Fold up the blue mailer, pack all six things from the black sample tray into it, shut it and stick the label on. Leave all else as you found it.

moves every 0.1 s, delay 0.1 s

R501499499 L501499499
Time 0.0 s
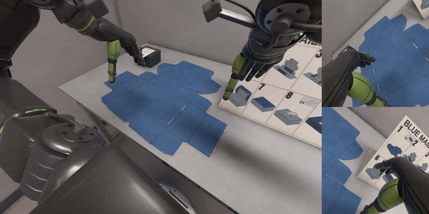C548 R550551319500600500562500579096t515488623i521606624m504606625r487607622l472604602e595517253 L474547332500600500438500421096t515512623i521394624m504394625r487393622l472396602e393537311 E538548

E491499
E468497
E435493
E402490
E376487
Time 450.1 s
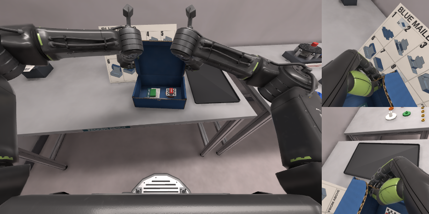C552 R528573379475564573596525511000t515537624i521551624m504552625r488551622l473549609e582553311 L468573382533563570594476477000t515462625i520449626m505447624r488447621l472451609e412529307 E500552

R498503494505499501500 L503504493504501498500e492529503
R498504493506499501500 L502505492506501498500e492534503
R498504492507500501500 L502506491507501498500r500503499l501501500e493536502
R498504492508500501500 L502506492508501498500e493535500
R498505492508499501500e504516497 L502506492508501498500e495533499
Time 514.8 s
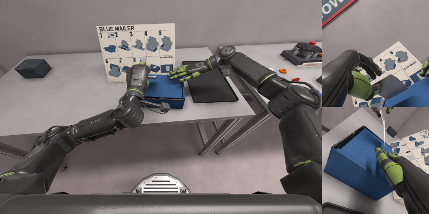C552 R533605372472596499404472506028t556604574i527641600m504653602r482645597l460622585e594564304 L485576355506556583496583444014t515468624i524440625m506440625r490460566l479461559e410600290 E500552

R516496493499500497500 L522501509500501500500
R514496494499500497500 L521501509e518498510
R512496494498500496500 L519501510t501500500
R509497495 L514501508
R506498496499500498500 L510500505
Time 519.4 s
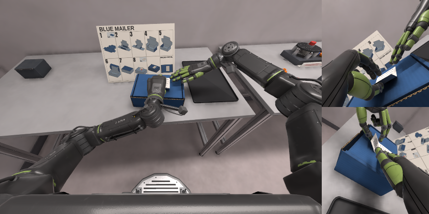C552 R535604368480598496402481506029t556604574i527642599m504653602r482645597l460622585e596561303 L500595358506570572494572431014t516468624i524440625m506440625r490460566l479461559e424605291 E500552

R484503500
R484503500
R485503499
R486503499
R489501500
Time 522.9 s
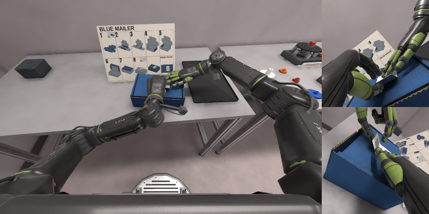C552 R524611369475597497403475506029t556604574i527643598m505653602r482644598l460622585e591567305 L499595358506570572494572431014t515468624i524440625m506440625r490460566l479461559e424605292 E500552

R500503499500500497500i500502497r500499502
R500505500500500496500 Lt501499500
R499507499500501495500r500499501
R499508498500501495500m498495506
R499508497i500499500m498494507 Lt500498500
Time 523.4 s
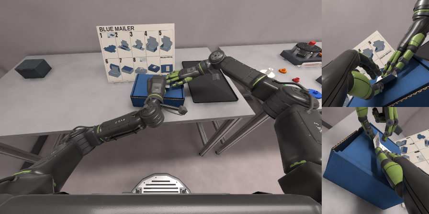C552 R524612370477597499403477506030t556604574i527644597m505654600r483646597l460622585e591566305 L499595358506569572494572431013t516468624i524440625m506440625r490460566l479461559e423605292 E500552

R499508498499500495500i500496504r500498502 Lt499499500
Ri501499500m498493508r500497503
Ri500496504m498492509
Ri501500499r500497504
Ri501500498r500497504
Ri501500498 L499499500
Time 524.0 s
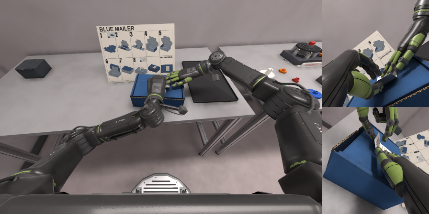C552 R524612370476597500403476506030t556604574i526643598m505654601r482645597l460622585e591567305 L499595358506570572494572431012t515467624i524440625m506440625r490460566l479461559e424605292 E500552

Ri501500498m498492509r500498502 L499500499
Ri501500497 L498501498
Ri501501496r500497502 L498502496
Rm498491509r500496504 L499501496
Rm498490510 L499500495
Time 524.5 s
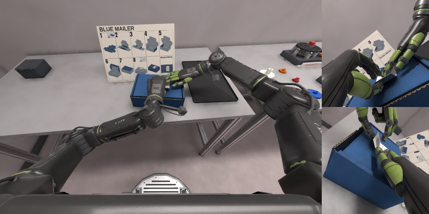C552 R524612370476597500403476506031t556604574i527644595m505655600r482646596l460622585e591567305 L499595357506570572494572431012t515467624i524440625m506440625r490460566l479461559e423606291 E500552

Ri500501500 L498499495
R499507498r500495505 L498499496
Ri499500502m498490511 L499499496
Ri499498504m498490511r500495505 L500500495
Ri500498503m498489511r500495506 L499500495
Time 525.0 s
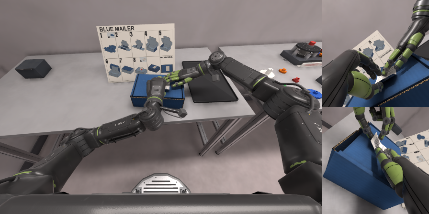C552 R524612370476597500403476506031t556604574i527645594m504655600r482645596l460622585e591567305 L499595355506569572494572431012t515467624i524440625m506440625r490460566l479461559e423606291 E500552

L499499495
Rm498489511 L499499495
hold
Rr501496505
Rm498489511
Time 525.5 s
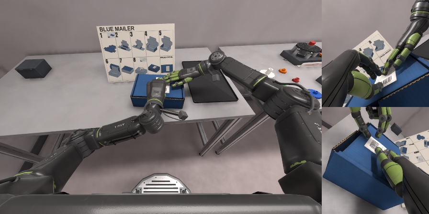C552 R524612370476597500403476506030t556604574i527644597m504654601r482645598l460622585e591567305 L499596353506570572494572431012t515467624i524440625m506440625r490460566l479461559e423607290 E500552

Ri500500501
Rr501496504
Rr501497503
Ri500501499
Ri499500500r501496504 L499499499
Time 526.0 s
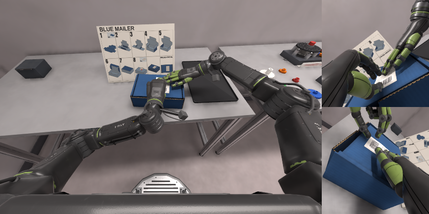C552 R524612370476597500403476506030t556604574i527644596m504654601r482645597l460622585e591567305 L499596353506569572494572431012t515467624i524440625m506440625r490460566l479461559e423607290 E500552

Rm498488512
R500506498i500501499 L499496499
R500502498 L499492499
R500499498 L499485498
R500496499 L500480498
R501494500 L496479499e500491509
R502493503m499492508r500501500 L489481499
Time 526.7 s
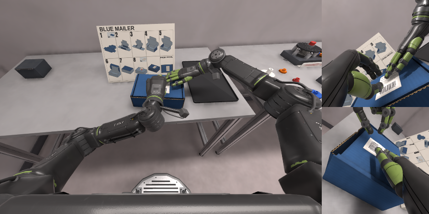C552 R524610369478598499403478506029t556604574i527645595m504651605r483642600l460622585e592565305 L499590352506570572494572431012t515467624i524440625m506440625r490460566l479461559e425606292 E500552

R502495506m499493507r499503497 L482484500
R500497508m499494506r499503497 L478487500
R500500507m499496504 L477490501
R500502506m498497502 L476491502e478492497
R501504503m498499501 L476492503
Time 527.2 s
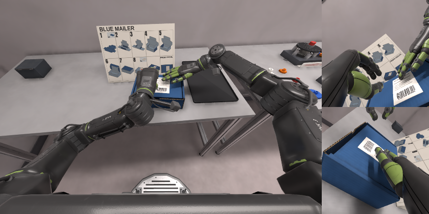C552 R525608372480598499402480505027t556604574i527645595m505646610r482645598l460622585e588564307 L490582353506570572494572431012t515467624i524440625m506440625r490460566l479461559e418602292 E500552

R501507501m497499501 L476493503
R500509499m497498501 L476494502
R500510499m496498501 L476494502
R500511499m496497502 L476494502
R499512499m496498502 L474494503500499500500e476489491
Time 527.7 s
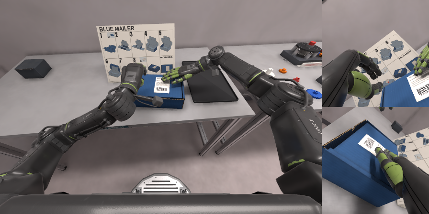C552 R525610373479598499402479505030t556604574i527645595m505652603r482645598l460622585e587565308 L477579355506570572494572431012t515467624i524440625m506440625r490460566l479461559e405598289 E500552

R498510499 L474494504
R499508499m496496505r500499501 L475494504
Ri500499501m497495506r500498502 L474496504
Rm497494507 L475496505
R499503499m497493508r501497504 L475495504
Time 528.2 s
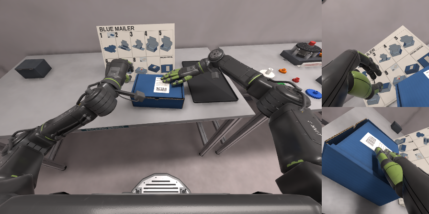C552 R525612374477597500403477506033t556604574i527646595m504657598r482647594l460622585e587567307 L464576357506570572495572431012t515467624i524440625m506440625r490460566l479461559e393592283 E500552

R499500499i500499501m497492509r501496504 L475495503500499500500
R500497499i500498502 L475496503e480486485
R500495499m497492509 L476496504
R501493498r500497503e501490502 L476496504
R501492495m498494507r500500501 L478497503
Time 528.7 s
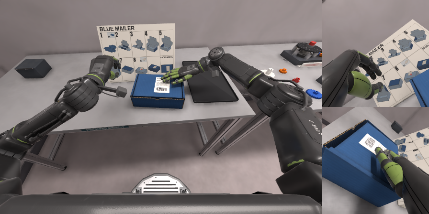C552 R525610373479598499402479506029t556604574i527643597m503652603r483644598l460622585e588564307 L449574360505570572495572431012t515467624i524440625m506440625r490460566l479461559e381584273 E500552

R501493490m499495505r500501499 L479497503500499500500
R500495486r500502498 L480498503
R500497484m502499500 L483499502
R499499483m502501499 L486498501
R500501486m502504496 L492498500
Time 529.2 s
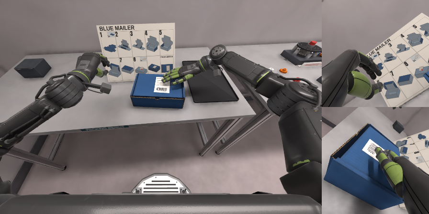C552 R525607368481598499402481506027t556604574i527643597m502647608r483645597l460622585e593563305 L439573361504570572496572431012t515467624i524440625m506440625r490460566l479461559e376580267 E500552

R500503491m501505495 L497498500
R500504495m501504496
R500506497
R500506498 L501499499
R500507499
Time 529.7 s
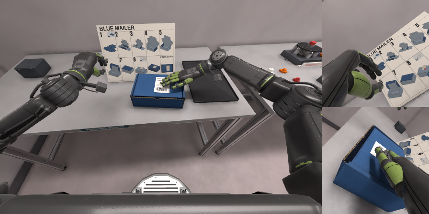C552 R525609364481598498402481506030t556604574i527643597m504654602r483645597l460622585e596564303 L436573362504570572496572430012t515467624i524440625m506440625r490460566l479461559e374578265 E500552

R500508499
R500509499
R500509499r500498502
Rm500496505r499497503
Rm500495506r499497504
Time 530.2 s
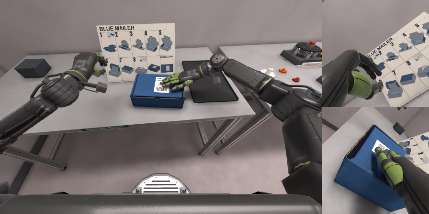C552 R524612364478598499403478506032t556604574i527644595m504657598r483647594l460622585e596566302 L437573362504570572496572431012t515467624i524440625m506440625r490460566l479461559e374578266 E500552

R500506498r499498503
R500504498i499498502m500494507r499497504
R500500498i499498503m500493508r499496505
R500496498m500492509r499495506
R500493499
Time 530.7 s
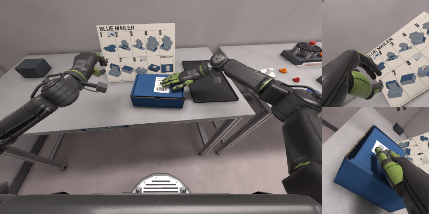C552 R524611364478598499403478506031t556604574i526643597m504655600r482646597l460622585e597566302 L437573362504570572496572430012t515467624i524440625m506440625r490460566l479461559e375578266 E500552

R500492497i501500500m501494507
R501492494m501495505e503490500
R501492490i500501499r500501499
R500494487r501502497
R500497485m500504496
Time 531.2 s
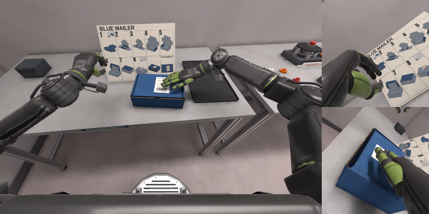C552 R524607361481598499402481506027t556604574i527644597m505648607r482643600l460622585e598563301 L437573362504570572496572431012t515467624i524440625m506440625r490460566l479461559e375578265 E500552

R500500484m500505495
R500502486r500501499
R500504491
R500505495
R500506497
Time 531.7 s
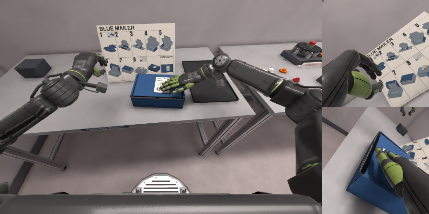C552 R524609355481598499402481506029t556604574i526644597m505653603r483645597l460622585e603563298 L437573362504570572496572431012t515467624i524440625m506440625r490460566l479461559e375578265 E500552

R500507499
R500508499m499500500
R499509499
R499510499i500497502m499498503
R499509499i500497503m499497504r500498503
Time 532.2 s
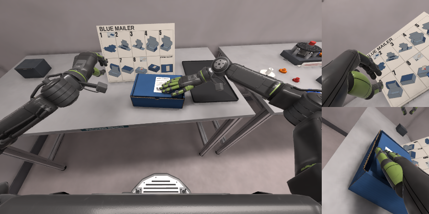C552 R524612355479598499402479506032t556604574i526644596m505656598r483647595l460622585e603565298 L437573362504570572496572431012t515467624i524440625m506440625r490460566l479461559e374578266 E500552

Ri500499501m499496505
Rr500496505
Ri500498502m499495506
Rm499494507
Rm499493508r499495505
Rm499493508r499496505
Rm499492509r499495505
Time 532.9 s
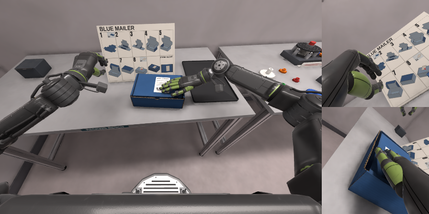C552 R523612355477597500403477506031t556604574i527644596m505656599r482646595l460622585e603567298 L437573362504570572496572431012t515467624i524440625m506440625r490460566l479461559e375579266 E500552

Ri501498502r500495506
Rm499491510
Ri500498503
Ri500497503m498491510r499495506 L501500500
Ri500498502m498490510r499495506
Rr499495505
Ri500498502m499490510r499496504
Ri500499502
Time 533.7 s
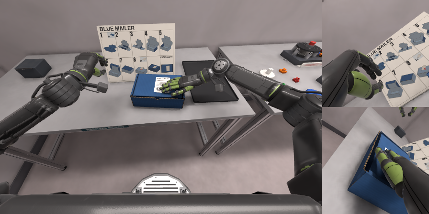C552 R523612355476597500403476506030t556604574i527643597m504654601r482645597l460622585e603567298 L437573362504570572496572431012t515467624i524440625m506440625r490460566l479461559e375579266 E500552

R502507499m499490510r500495505 Lt500508500i500492500m500492500
R502502498 Lt500520500i500480500m500480500
R502496498i500499501m499490511 Lt500528500i500473500m500475500
R503489498m499490510r500496504 L500499500i500479500m500479500
R505482498499500497500i500501498e502486501
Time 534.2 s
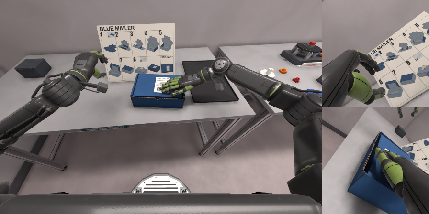C552 R523610355478598499403478506028t556604574i527642599m504651604r482642600l460622585e603565298 L437573362504570572496572430056t515489625i524417625m506418625r490460566l479461559e375579266 E500552

R510478500500500500500i500502498m500494506r500502498
R514477503502500503500m501503497r500504496
R519481504502500504500m501508492
R522484504501500503500m501508492
R522485502501501503500m500505494
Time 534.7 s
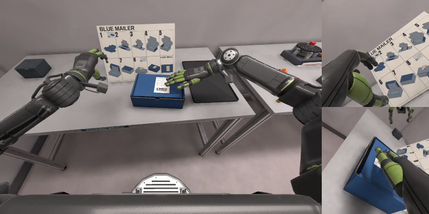C552 R529601356476597501403476506027t556604574i527644597m504648608r482644598l460622585e606562295 L437573362504570572496572431070t515496624i524411625m506411625r490460566l479461559e375579265 E500552

R522485501501502504500
R522485499501502504500m500501499
R522486500500503503500e510494490
R523486499500503503500
R523487499501503503500
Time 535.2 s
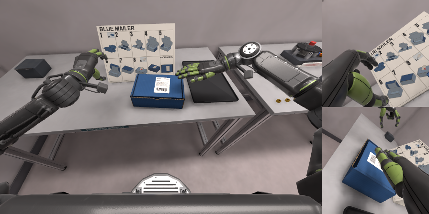C552 R541593357469595503405469509030t556604574i527644597m504653602r482644598l460622585e612560290 L437573362504570572496572431070t515496624i524411625m506411625r490460566l479461559e375579265 E500552

R525488499500503503500
R525489498500503503500
R525489497500503503500
R524489496500503503500
R523491496500503503500
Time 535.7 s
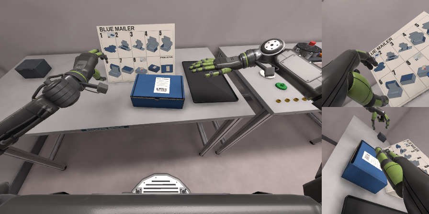C552 R554587356464593506408463514030t556604574i527644597m504653602r482644598l460622585e617559283 L437574362504570572496572430070t515496624i524411625m506411625r490460566l479461559e375579265 E500552

R521493497501503503500
R516495498
R512496498500501501500
hold
R501499499
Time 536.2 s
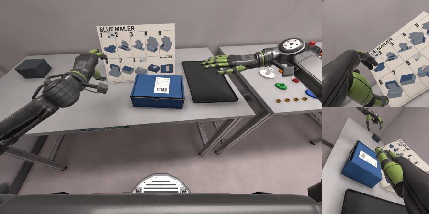C552 R564584355460591508410459517030t556604574i527644597m504653602r482644598l460622585e620559279 L437574362504570572496572431070t515496624i524411625m506411625r490460566l479461559e375579265 E500552

hold
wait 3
L500499498
hold
hold
hold
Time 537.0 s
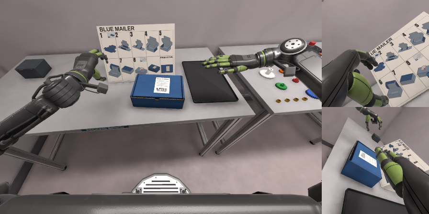C552 R564584355460591508410459517030t556604574i527644597m504653602r482644598l460622585e620559279 L437574362504570572496572431070t515496624i524411625m506411625r490460566l479461559e375579265 E500552

hold
hold
hold
hold
hold
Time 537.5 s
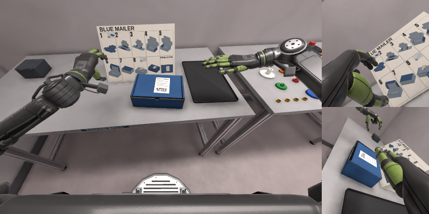C552 R564584355460591508410459517030t556604574i527644597m504653602r482644598l460622585e620559279 L437574362504570572496572430070t515496624i524411625m506411625r490460566l479461559e375579265 E500552

hold
hold
hold
hold
hold
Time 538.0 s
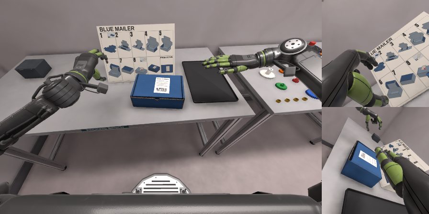C552 R564584355460591508410459517030t556604574i527644597m504653602r482644598l460622585e620559279 L437574362504570572496572430070t515496624i524411625m506411625r490460566l479461559e375579265 E500552

done
